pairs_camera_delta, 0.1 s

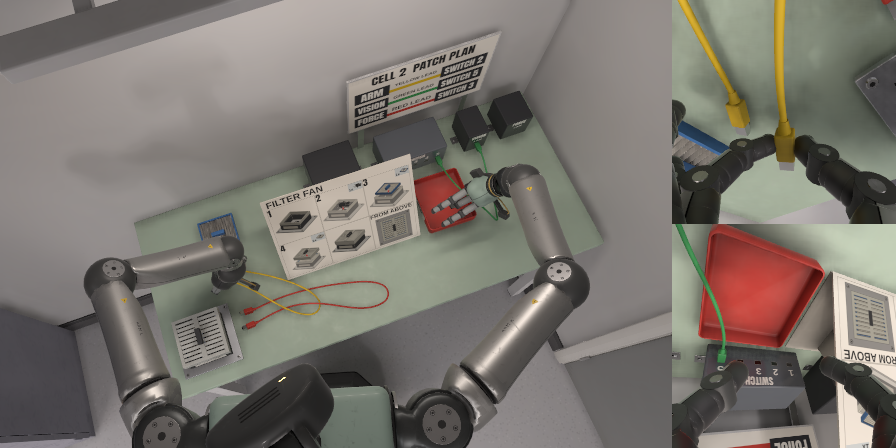R 344 -81 1542, -38 10 92, -69 63 -35, 54, tips 0 -37 145, 23 103 129, 0 35 146, -23 102 129. L -325 154 1617, -27 19 94, -46 84 -30, 10, tips 0 16 145, 23 -79 145, 0 -12 146, -23 -86 142. Base. Camera 1620, -3 -33 -94

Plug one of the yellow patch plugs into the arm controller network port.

R: position x=+0 y=+0 z=+0 grip=+1 thumb thumb_x=+0 thumb_y=+0 thumb_z=+0 index index_x=+0 index_y=+0 index_z=+0 middle middle_x=+0 middle_y=+0 middle_z=+0 ring ring_x=+0 ring_y=+0 ring_z=+0 | L: position x=+0 y=+0 z=+0 grip=-10 thumb thumb_x=+0 thumb_y=-10 thumb_z=-4 index index_x=+0 index_y=+1 index_z=+0 middle middle_x=+0 middle_y=+13 middle_z=-6 ring ring_x=+0 ring_y=-3 ring_z=-2 | base forward=+0 left=+0 turn_left=+0.0
